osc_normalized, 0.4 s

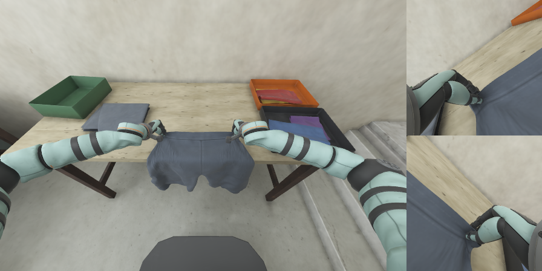R 579 -143 842, 21 7 -98, 98 -1 21, 0, tips 13 32 105, 17 42 105, 2 38 105. L 581 183 841, 21 -24 -95, -98 -2 -21, 0, tips 12 -33 106, 18 -43 106, 3 -43 106. Base. Head 0 40. Camera 168 0 1320, 64 0 -77, 0 -100 0

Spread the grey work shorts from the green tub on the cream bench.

[0.160, 0.001, -0.019, -0.003, 0.032, -0.013, 1.00, 0.000, 0.000, 0.000, 0.000, 0.000, 0.000, 0.000, 0.000, 0.000, 0.163, -0.007, -0.014, 0.000, 0.025, 0.011, 1.00, 0.000, 0.000, 0.000, 0.000, 0.000, 0.000, 0.000, 0.000, 0.000, 0.000, 0.000, 0.000, 0.000, 0.000]
